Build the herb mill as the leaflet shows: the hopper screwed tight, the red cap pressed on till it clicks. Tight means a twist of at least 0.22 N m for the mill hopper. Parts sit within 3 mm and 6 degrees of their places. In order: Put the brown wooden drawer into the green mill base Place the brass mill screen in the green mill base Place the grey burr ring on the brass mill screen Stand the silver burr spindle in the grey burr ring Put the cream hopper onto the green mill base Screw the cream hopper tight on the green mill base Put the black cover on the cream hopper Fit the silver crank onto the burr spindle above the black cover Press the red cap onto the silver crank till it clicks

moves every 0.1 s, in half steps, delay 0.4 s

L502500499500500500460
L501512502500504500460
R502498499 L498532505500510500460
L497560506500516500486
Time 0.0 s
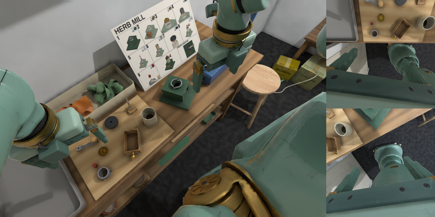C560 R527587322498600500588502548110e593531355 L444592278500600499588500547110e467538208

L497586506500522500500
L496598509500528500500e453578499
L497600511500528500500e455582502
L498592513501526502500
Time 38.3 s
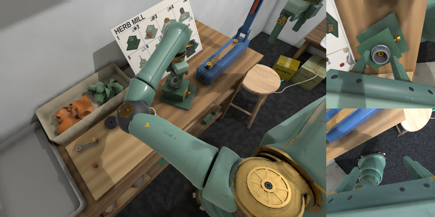C560 R601602383498600500588502548110e673557379 L504634364500600500539500408054e473593300

L410492461500460500500
L410492461498460501500
L408492458498460501500
L406494459500460500500
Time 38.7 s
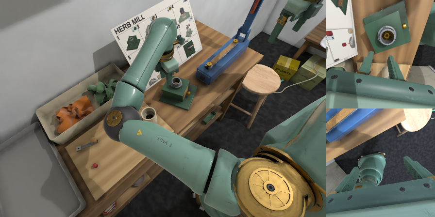C560 R601602383498600500588502548110e673557379 L489629358500600500558501419036e466589290

L411496460500462500500
L420498464498466501500
L434498473499472503500
L453502481501478502500
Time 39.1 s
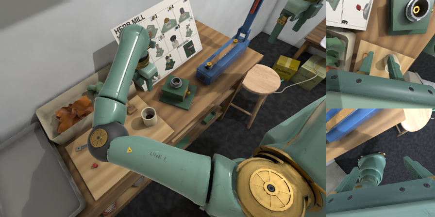C560 R601602383498600500588502548110e673557379 L469628350500600500580500440036e461587278

L474510490500488500500
L491512496500496500500
L499506498
hold
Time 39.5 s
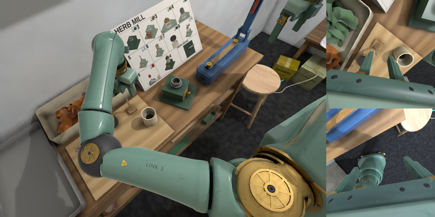C560 R601602383498600500588502548110e673557379 L454628344500600500591500459036e460586272

hold
hold
L500518500500500500490
L499538498
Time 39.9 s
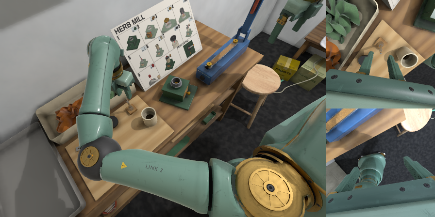C560 R601602383498600500588502548110e673557379 L453630343500600500592500461036e459587272

L501550497
L501552497
L500542500
L500526500
L502512499
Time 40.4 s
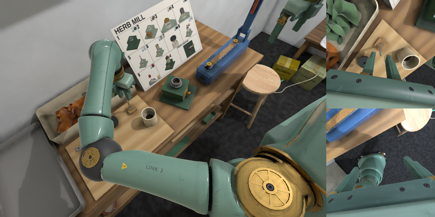C560 R601602383499600500588502548110e673557379 L452635343500600500592500461026e460591271

hold
hold
L499498498500500500474
hold
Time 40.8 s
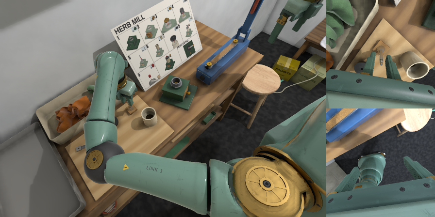C560 R601602383499600500588502548110e673557379 L452644343500600500592500461026e460594271

L500500500
hold
hold
hold
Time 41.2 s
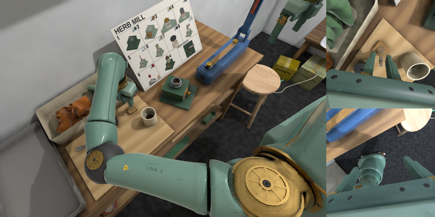C560 R601602383499600500588502548110e673557379 L452644343500600500592500461008e460594271

L503480501
L505460502501498502500
L521446509501494502500
L542444518500490500500
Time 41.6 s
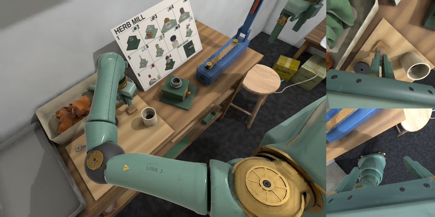C560 R601602383499600500588502548110e673557379 L452643343500600499592500461007e460594271

L566450527499486498500
L584460535499482498500
L590464539500478500500
L590464539500478500500
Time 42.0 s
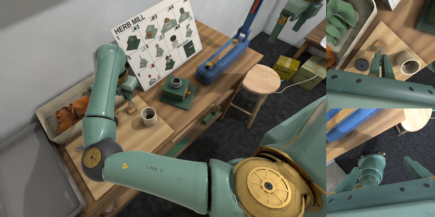C560 R601602383499600500588501548110e673557379 L457634345499600500594501465007e460589273

L590464539500480500500
L592464538500480500500
L590462534502480499500e528470553
L584462531502480499500
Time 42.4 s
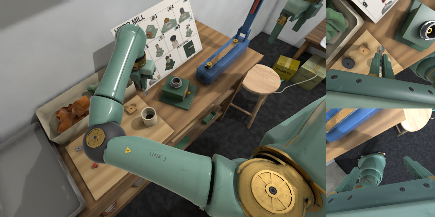C560 R601602383499600500588501548110e673557379 L476626354499600500598501480007e463582282

L571468529499482498500
L558476525499486498500
L541494516502492499500
L522510506502496499500
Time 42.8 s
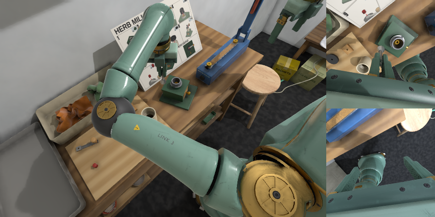C560 R601602383499600500588501548110e673557379 L497617362499600500600501497007e469575294

L508516502500498500500
L502516499
L501510497
hold
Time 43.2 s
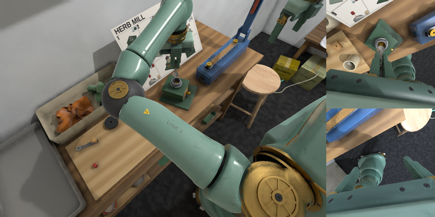C560 R601602383499600500588501548110e673557379 L504616365499600500600501502007e473572300

hold
hold
hold
L500500500
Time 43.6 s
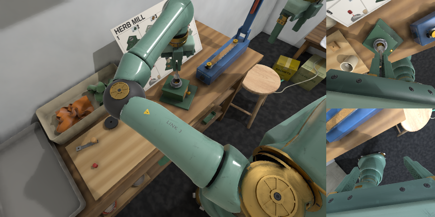C560 R601602383499600500588502548110e673557379 L504619365499600499600501503007e473573300

L499502498
L496502497502500499500
L497504499
L500508500
L502510499
L502510499
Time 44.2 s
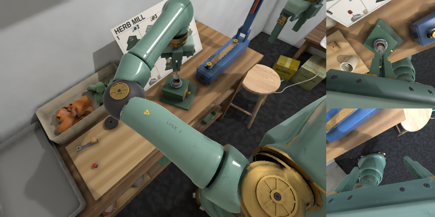C560 R601602383498600500588502548110e673557379 L504619365500600500600500503007e473574299

L502510499
L501510497
L501510497
L499508498
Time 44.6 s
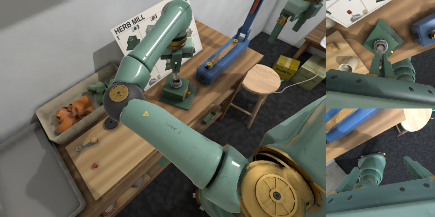C560 R601602383498600500588502548110e673557379 L504622365500600500600500503007e472575299

L500508500
L502510499
L502510499
L502510499
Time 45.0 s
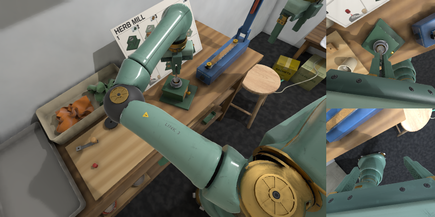C560 R601602383499600500588502548110e673557379 L504624365500600500600500503007e472577299

L500508500
L500508500
L500510500
L500508500
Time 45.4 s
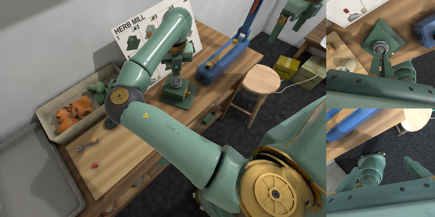C560 R601602383499600500588502548110e673557379 L504627365500600500600500503007e472578299

L500504500
hold
hold
L500500500500500500519
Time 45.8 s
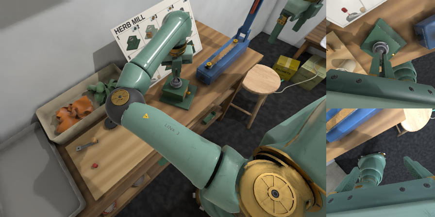C560 R601602383499600500588502548110e673557379 L504629365500600500600500503007e472580299

hold
hold
hold
L502488499
L500466500
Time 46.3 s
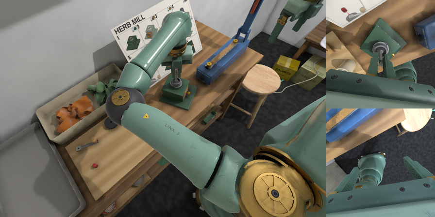C560 R601602383499600500588502548110e673557379 L504629365500600499600500503026e472580300

L499444498
L497428495500498500500
L487434480500490500500
L470460462500476500500
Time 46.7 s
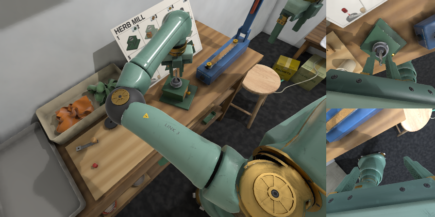C560 R601602383499600500588502548110e673557379 L504626366500600500600500503026e472578300

L455494445500464500540e467498445
L446524432500458500540e460512428
L441544428498454501540e461520421
L442550425498454501530
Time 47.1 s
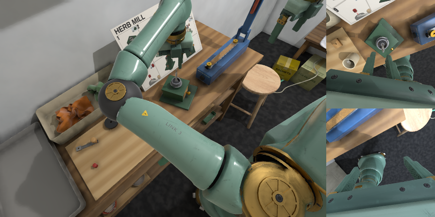C560 R601602383498600500588502548110e673557379 L499613360500600500599500515026e470569295

L443554427499456498500
L445552430499456498500
L448550435500460500500
L456542447500468500500
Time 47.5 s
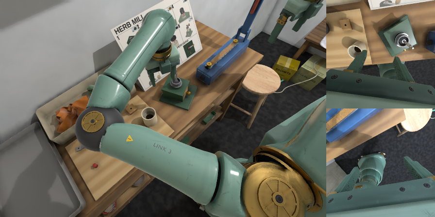C560 R601602383498600499588502548110e673557379 L488621346499600500590501544086e462573278

L470534462498476501500
L484528479498488501500
L495518491500496500500
hold
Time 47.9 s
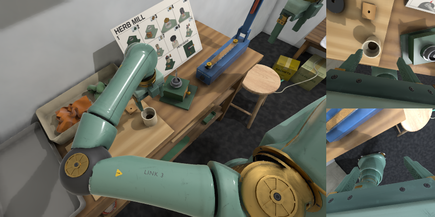C560 R601602383498600500588502548110e673557379 L476632333500600500573500568086e458579261

hold
hold
hold
hold
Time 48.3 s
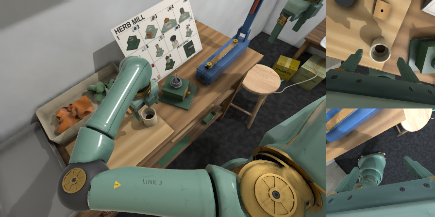C560 R601602383498600500588502548110e673557379 L474636330500600500569500573086e458581258

L501498502
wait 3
L500516496500500500490
L500534496
L500544496
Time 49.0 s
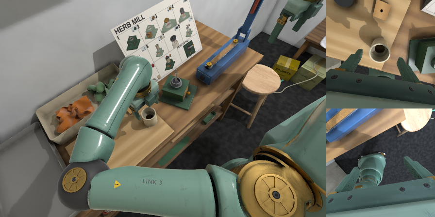C560 R601602383499600500588502548110e673557379 L474636330500600500569500572086e458580259

L500546496
L500536496
L501520497
L502508499
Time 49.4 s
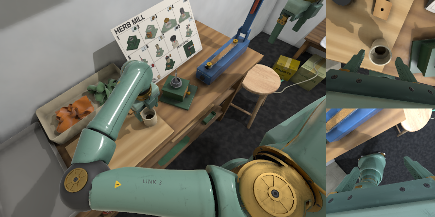C560 R601602383499600500588502548110e673557379 L474644329500600499569500572076e457583258

hold
hold
L500498500500500500460
L500498500500500500460
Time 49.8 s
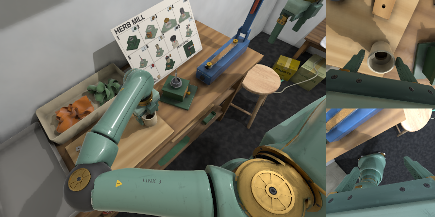C560 R601602383498600500588502548110e673557379 L474648329500600500569500572076e458585258

L500498500500500500460
L502498499500500500490
L502498499500500500490
L500498500500500500490
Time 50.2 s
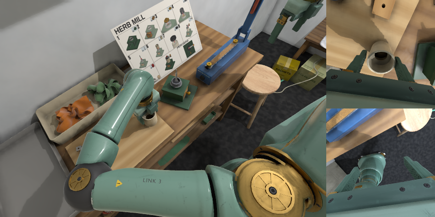C560 R601602383499600500588502548110e673557379 L474648329500600499569500572057e458585258

hold
hold
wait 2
L502500499
hold
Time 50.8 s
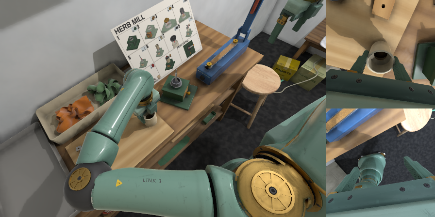C560 R601602383499600500588502548110e673557379 L474648329500600499569500572057e458585258

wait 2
L503476501500498500500
L509450504500492500500
L526430518500472500500
L544420530500454500500
L556418539500440500500
L564420544500434500500
L564420544500432500500
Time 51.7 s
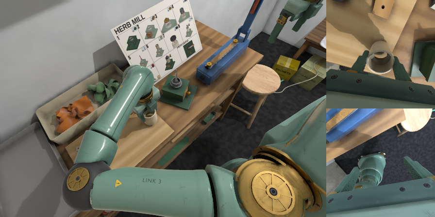C560 R601602383499600500588501548110e673557379 L476639331500600500561500579057e458581260

L561420544499430498500
L559422547501430497500
L557424553502432499500e551412554
L548428560500436500500e572390551
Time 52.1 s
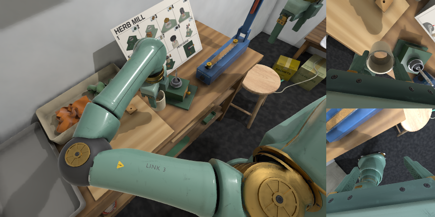C560 R601602383499600500588501548110e673557379 L488624339500600500525500597057e461568273

L533432567500440500500e592382545
L514448566503450501500e586410539
L501468559503464501500e568448535
L497504536503480501500e534486529
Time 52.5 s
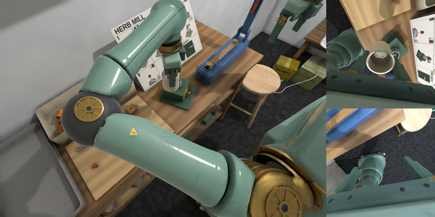C560 R601602383499600500588501548110e673556379 L500607349501600499473501596057e473548285

L498532517503490501500e507506517
L500538504
L500526500500500500500
L501514497
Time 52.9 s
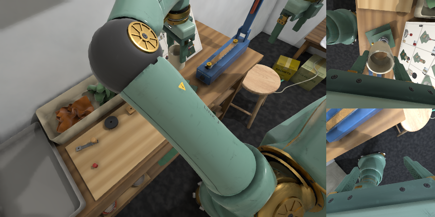C560 R601602383499600500588501548110e673557379 L503598362501600500443501582057e488535293

hold
hold
hold
hold
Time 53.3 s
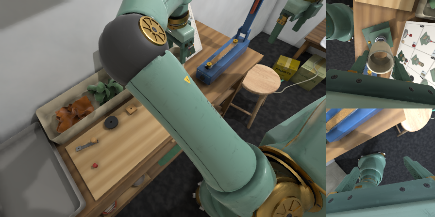C560 R601602383499600500588501548110e673556379 L503605364500600500440500580057e487537295

L501516502
L502536503
L501550502
L500556500
L500556500
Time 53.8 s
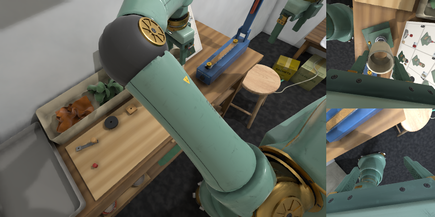C560 R601602383498600500588502548110e673556379 L503605364500600500440500580057e487538295

L500554500
L500546500
L502536499
L502524499
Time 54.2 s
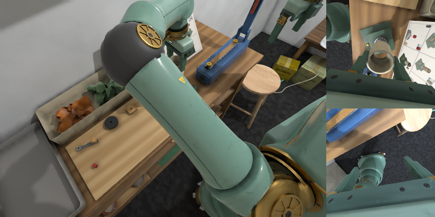C560 R601602383499600500588502548110e673557379 L503617364500600500441501580057e485543298

L500516500
L500508500
hold
hold
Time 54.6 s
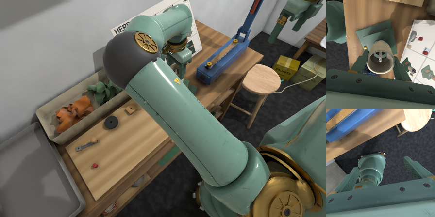C560 R601602383499600500588502548110e673556379 L503627365500600500441500580057e484547300

hold
hold
L501500497
L501504497
L501506497
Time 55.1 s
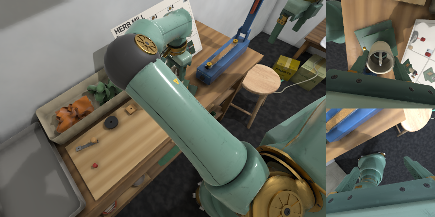C560 R601602383499600500588502548110e673556379 L503628365500600500441500580057e483548300

L501508497
L500506500
L500504500
L502504499
L502506499
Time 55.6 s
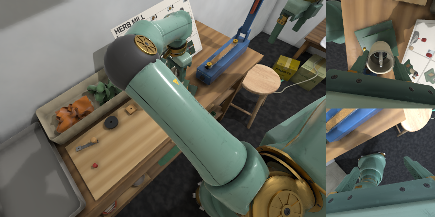C560 R601602383499600500588502548110e673556379 L503630364500600500441500580057e483548300

L501506502
hold
L502498499500500500500
hold
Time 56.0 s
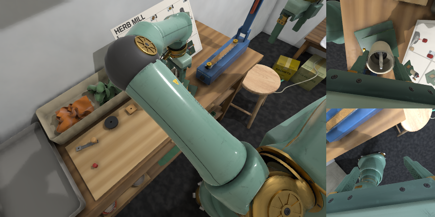C560 R601602383499600500588501548110e673557379 L503631364500600499441500580058e483549301

L503498501
hold
hold
hold
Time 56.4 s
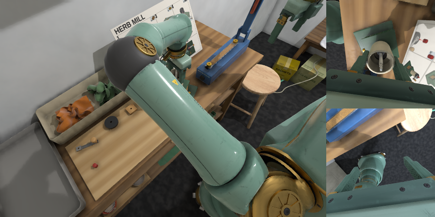C560 R601602383499600500588501548110e673557379 L503631364500600500441500580057e483549301

L503500501500548500500
L503500501500594500500
L503500501500612500500
L503500501500614500500
L503500501499614498500
L503500501499614498500
